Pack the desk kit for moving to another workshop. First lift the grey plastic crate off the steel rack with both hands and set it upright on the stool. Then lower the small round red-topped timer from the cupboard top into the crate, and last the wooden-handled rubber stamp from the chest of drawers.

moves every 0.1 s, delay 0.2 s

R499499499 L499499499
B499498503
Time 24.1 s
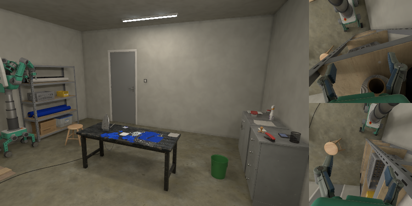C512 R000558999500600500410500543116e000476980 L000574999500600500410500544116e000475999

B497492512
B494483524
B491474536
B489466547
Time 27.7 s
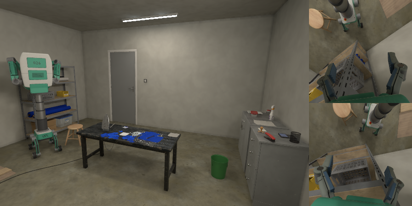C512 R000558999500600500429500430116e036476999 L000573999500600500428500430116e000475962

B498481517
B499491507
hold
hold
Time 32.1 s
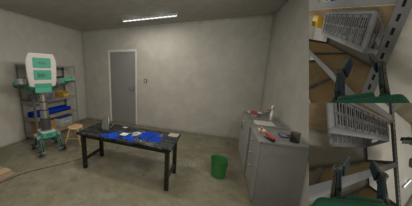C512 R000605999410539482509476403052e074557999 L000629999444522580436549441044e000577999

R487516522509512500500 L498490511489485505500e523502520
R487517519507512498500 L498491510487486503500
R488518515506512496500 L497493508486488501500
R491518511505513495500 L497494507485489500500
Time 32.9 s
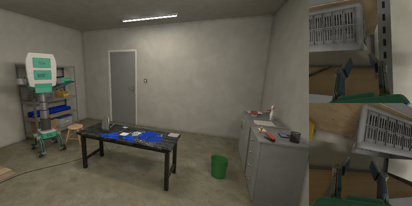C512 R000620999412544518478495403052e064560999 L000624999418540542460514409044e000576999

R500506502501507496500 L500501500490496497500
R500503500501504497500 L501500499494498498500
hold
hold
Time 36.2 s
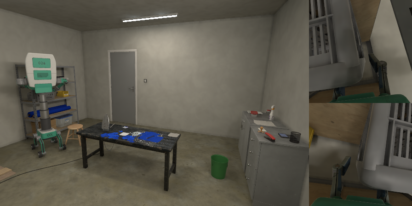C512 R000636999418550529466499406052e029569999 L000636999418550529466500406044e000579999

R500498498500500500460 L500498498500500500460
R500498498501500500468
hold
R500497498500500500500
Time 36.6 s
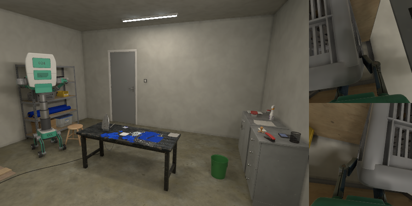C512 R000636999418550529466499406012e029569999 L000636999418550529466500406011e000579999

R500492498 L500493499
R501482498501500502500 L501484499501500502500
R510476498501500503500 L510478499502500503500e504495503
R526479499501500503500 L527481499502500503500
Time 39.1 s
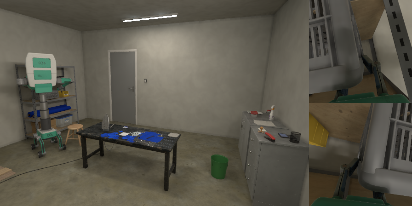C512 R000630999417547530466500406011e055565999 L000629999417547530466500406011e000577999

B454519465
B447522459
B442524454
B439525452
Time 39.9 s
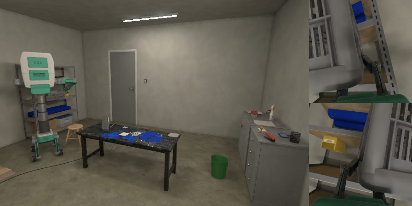C512 R004629999425546547447500415011e100565999 L000629999425547547447500415011e000577999

B461516469
R498498500500500501500 L500498500501501502500 B471512478
B483506487
B493500493
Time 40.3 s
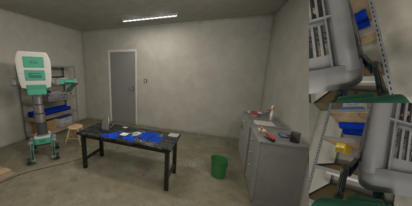C512 R032629999431546555438500422011e119565999 L000629999431547555438500422011e000577993

B497491489
B494479478
B489465465
B484454453
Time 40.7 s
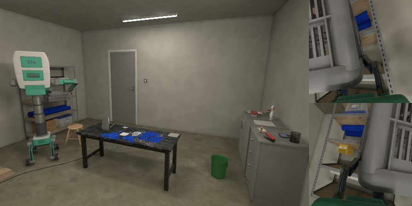C512 R042629999433547558435500424011e131566999 L000630999433547558435500424011e000577993

B480447444
L509497500 B478442437
B477440434
B476442435
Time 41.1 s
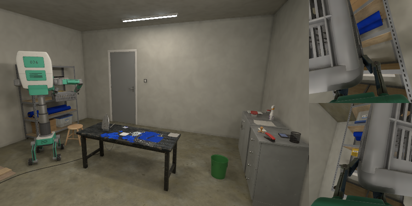C512 R087629999441547566426500433011e160567999 L014629999441547566426500433011e000578999

B477446438
B480451444
B484459454
B489470467
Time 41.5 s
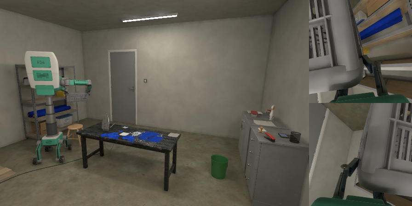C512 R154630999454546576414499448011e203566999 L070629999454546575415499448011e015577999

B494482480
hold
hold
R492492499
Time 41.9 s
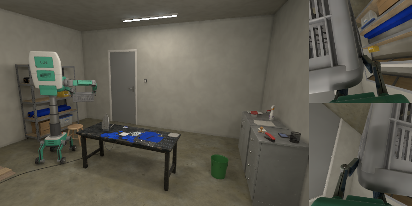C512 R187630999462546580409499457011e224564994 L099629999462546580410499457011e035577999

hold
hold
hold
hold
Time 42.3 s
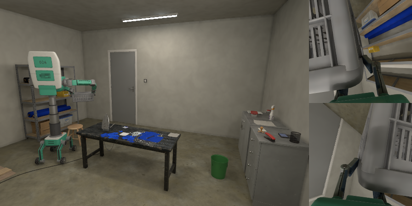C512 R184628999463547580409500458011e224565993 L096629999463547580410501457011e036577999

hold
hold
hold
R498495497 B500500500
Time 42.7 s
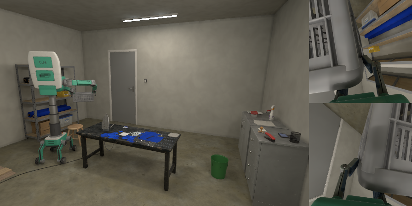C512 R187630999462546580409499457011e225566993 L098629999462547580410500457011e038577999

R498497497 L498498497
R499501498e498509502 L499502497e505506498
R500505498e498513503 L500507498e505511498
R499509498e498518502 L499511498e504515498
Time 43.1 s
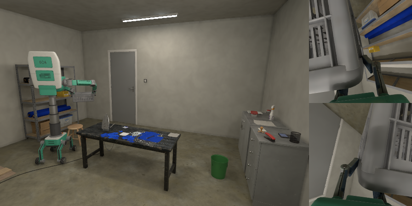C512 R186630999462546580409499458011e225566993 L098629999462547580409500457011e037577999

R498512498e498522502 L498513498e504518498
R498517498e498526502 L498517498e505521498
R499521498e498530502 L499522498e505525498
R499522498e498531502 L499523498e506526497
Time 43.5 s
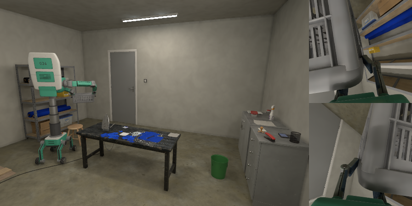C512 R186635999462546580409499458011e225571993 L098635999462547580410500457011e038583999

R499517498e498527501 L499519498e505523498
R499516498e498526502 L499517497e505522498
R498515498e498525502 L499517497e505522498
R498517498e498527502 L498518498e504522498
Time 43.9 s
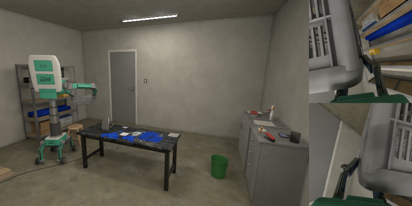C512 R186646999462546580409499458011e225581993 L098645999462547580409500458011e038593999

R499515498e498525501 L498517498e504521498
R499513498e498523501 L499515498e504519498
R499512498e499522502 L499514498e505519498
R498514498e498524502 L499515497e504520499
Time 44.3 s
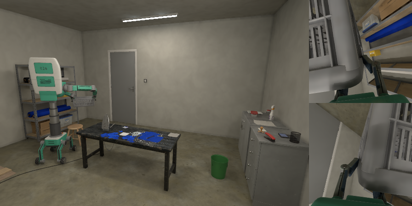C512 R186655999462546580409499458011e225590993 L098654999462547580409500458011e038602999

R498517498e498527501 L498518498e504522499
R499518498e499528501 L499520498e504524498
R499519498e499529501 L499520498e504525498
R499518498e498528501 L499519498e505524498
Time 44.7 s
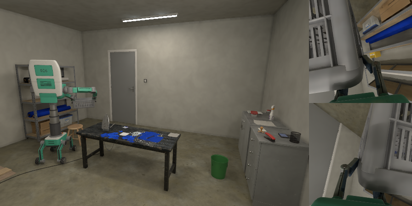C512 R186663999462547580410499457011e225598993 L098662999462547580410500457011e038610999

R499517498e498527502 L499518498e504523498
R499517498e498527501 L499519498e504523498
R499516498e498526502 L499518498e504522498
R499515498e498525502 L499516498e504521498
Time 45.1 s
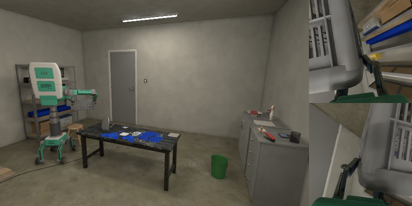C512 R186672999462546580409499458011e225608993 L098672999462547580409500458011e038619999

R498513498e498523502 L499515498e504520498
R498515498e498525502 L499517498e504520498
R498516499e498526502 L499517498e504521498
R499516499e499526501 L499517498e504521498
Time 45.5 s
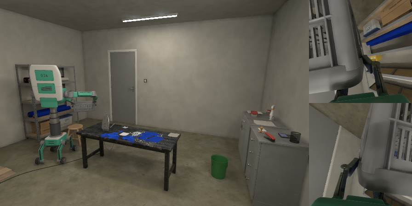C512 R186681999462546580409499458011e225616993 L098681999462547580409500458011e038628999

R499516498e499526501 L499517498e504522498
R499514498e499524501 L499516498e504521499
R499516498e499526501 L499518498e504522499
R499517498e499527501 L499519498e504523499
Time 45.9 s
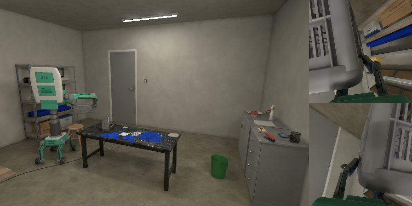C512 R186690999462546580409499457011e225625993 L098689999462547580409500458011e038637999

R499517498e499527501 L499518498e503523499
R499514499e499524501 L499514498e503522499
R499510499e499521501 L499511498e503518499
R499505499e498518501 L499507499e503512499
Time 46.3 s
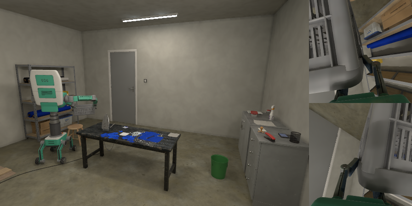C512 R186699999462547580409499458011e225634993 L098698999462547580409500458011e038646999

R499501498e499512501 L499503499e503509498
Re499508501 Le503504498
hold
L499497498
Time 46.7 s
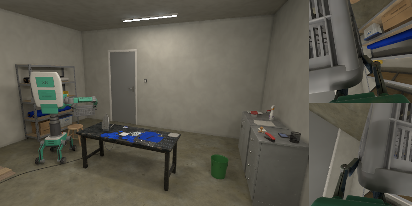C512 R186703999462546580409499458011e225639993 L098703999462547580409500458011e038651999

hold
hold
R494499490501502500500 L491501498502503501500
R488503481501505500500 L481505497502506501500
R481507471501508500500e507501490 L471509498502509501500
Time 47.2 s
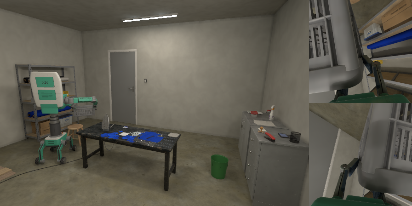C512 R186703999462546580409499458011e225639993 L098703999463547580409500458011e038651999

R477509465501510500500e507502490 L465511499502510501500
R474510461501511500500e505508492 L462513499502511501500
R472513458500511501500e503514494 L461515499502511501500
R471511460501511501500e500515498 L463512501502511502500
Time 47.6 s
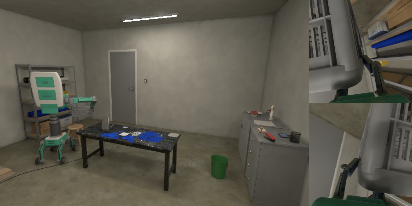C512 R179709999474546585404500471011e228638989 L086708999475546585404501471011e023650999

R471514459501511501500e496518503 L464515501502511502500
R470513461501512501500e492517509 L465514502502511501500
R469512462501511500500e487519514 L466513502502511501500
R469513463501511501500 L468514502502510502500e464502494
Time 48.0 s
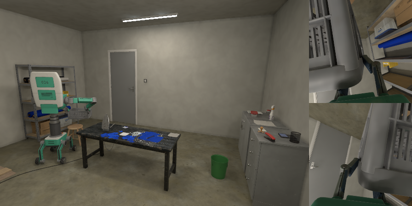C512 R166716999492546588400500491011e227645989 L068716999493546588400501492011e000648999

R469514464501511501500 L469514503502510502500e467502493
R469515466501510500500 L471516502502509501500
R469516468501510500500 L473516503502510501500
R470518469501510501500 L475517503502509501500
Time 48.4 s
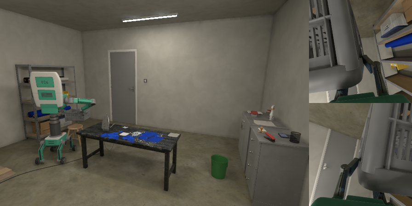C512 R153723999507546588400500508011e219654997 L056723999507546588400500508011e000648999

R471519471501509501500 L477518503502509501500
R473521474501508500500 L479520502502508501500e481511491
R475524476501508500500 L481524502502507501500
R481527482501506500500 L486527501502505501500
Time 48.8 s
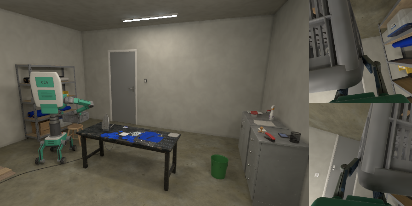C512 R143731999518546587402500520011e209664999 L047731999518546587402500520011e000648999

R487530487501504500500e477528499 L491530500502503501500
R493532493e484524496 L496532500502502501500
R498532497e488520495 L499533499
R500527499 L500527499
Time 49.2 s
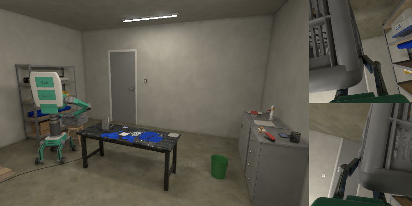C512 R136744999525546585404500528011e197677999 L042744999525546585404500528011e000656999

R500519498 L500519498
R499508499 L500508499
hold
hold
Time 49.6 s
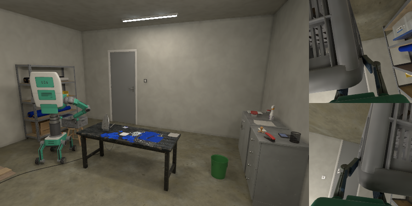C512 R136755999525546585404500528011e193683999 L042755999525547585404500528011e000665999

hold
R499497499
R499499499 L500499499
R499501499 L500502499
R499503499 L500503499
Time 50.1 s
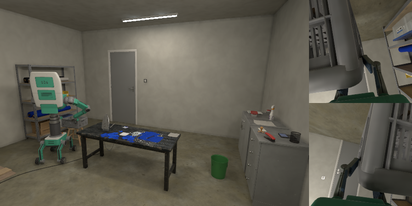C512 R136756999525546585404500528011e192684999 L042756999525547585404500528011e000665999

R499503499 L500503499
R500503498 L500504498
R500503498 L500504498
R500504499 L500504499
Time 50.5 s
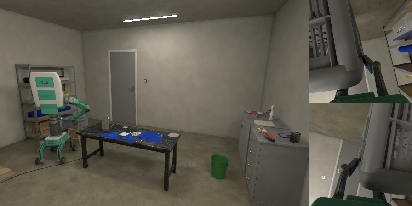C512 R135758999525545586404500528011e191685999 L042758999525545586404500528011e000667999

R500498499501500500500 L500498499502500501500
R500498499500500501500 L500498499501500501500
hold
hold
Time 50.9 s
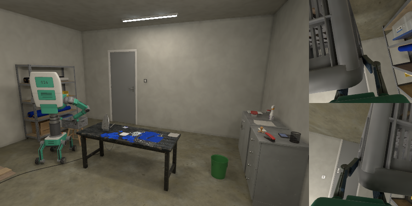C512 R135758999525545586404500528011e191685999 L042758999524545586404500527011e000668999

hold
hold
L500497499502500501500
hold
hold
hold
L500497499
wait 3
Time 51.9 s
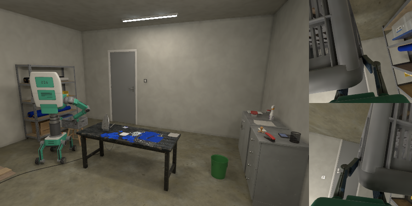C512 R136758999524545586404499528011e191685999 L042758999524545586404499527011e000668999

R500498500499501500540 L500498499500500500540
R500498500499501500540 L500498499500500500540
R500499500500500500540 L500499499501500500540
R500499500500500500540 L500498499501500500540
R500499500500500500540 L500498500500500500540
R500498499500500500529 L499499500500500500535
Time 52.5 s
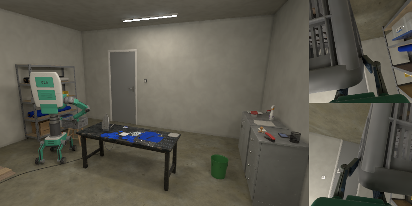C512 R136758999525545586404500528013e191685999 L042758999524545586404500527011e000668999

hold
R500499499
R499498499 L500498498
R498492494 L498492494498501500500
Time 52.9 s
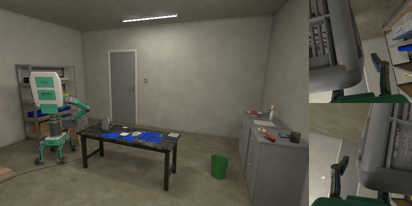C512 R136758999525545586404500528061e191685999 L042758999524544586404500527059e000668999

R496483488499500500500 L496483488
R495473482 L494472482
R494465480499500501500 L493465476499499501500
R495459488496500504500e514484502 L493458477499498503500e482470500
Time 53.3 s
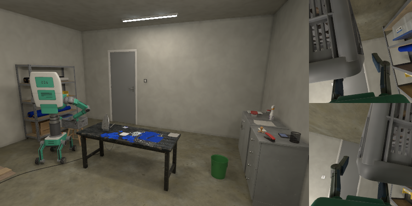C512 R135755999525546585404500528061e192684999 L041755999525546585404500528060e000665999

R499454501492500506500e522474502 L495453480499496506500e488467502
R503453515489499508500e528464502 L497448485498493509500e497462506
R505453525487498510500e531457501 L499445488497492511500e505457509
R506452526487497509500e529456498 L500444489496491512500e510455509
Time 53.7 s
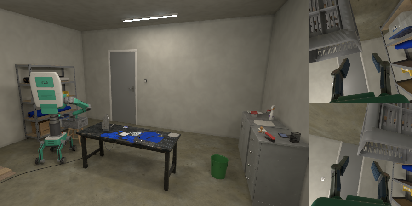C512 R133739999522553582404497527061e198677999 L038739999520548585403496525059e000653999

R505450522487497508500e526457496 L498443489495491513500e512454506
R504447516488496506500e522459495 L496442489495491511500e508453502
R504446511489495504500e518461495 L494443489494492509500e504454498
R503444507490495502500e514463495 L490444490492492506500e497454491
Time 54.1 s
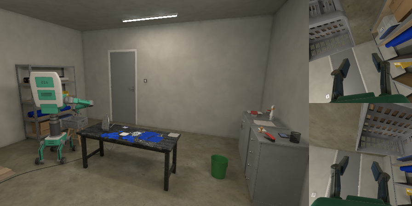C512 R136717999510571570404489525061e212654999 L037713999499556583403480513059e000629999

R503444505491495501500e510465496 L487444491491492503500e489454485
R502445501491494500500e508468496 L485445491490493501500e483458480
R502444499491494499500e505469497 L483444491489494499500e477460474
R502444498492494498500e502471498 L481445492488495497500e473467470
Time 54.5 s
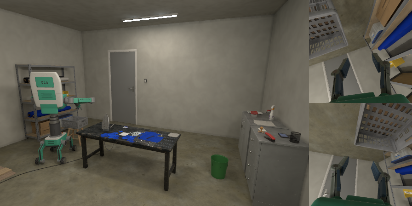C512 R137697999504580561402490520061e217643999 L034693999488563576404474506059e000614999

R501445497492494498500e499472499 L479446492487495495500
R501445497492494498500e497473500 L477447492487495493500
R501444496492494497500e496474501 L476447492487495492500
R501444495493494497500e494476502 L476447493486495491500
